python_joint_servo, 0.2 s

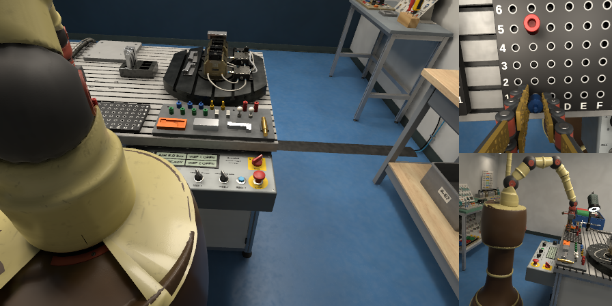R joints -16 38 32 79 0 31 29, 624 173 946, 0 0 -100, -23 -97 0, 18. Torso joints 410. Base. Camera -250 -154 1505, 72 -18 -67, -21 -98 4
arm.servo_j([-0.282, 0.657, 0.554, 1.380, -0.002, 0.546, 0.513])
arm.gripper.move(0.018)
torso.move(0.410)
base.move(0.000, 0.000, 0.000)

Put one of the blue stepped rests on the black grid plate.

arm.servo_j([-0.280, 0.660, 0.554, 1.377, -0.003, 0.545, 0.511])
arm.gripper.move(0.000)
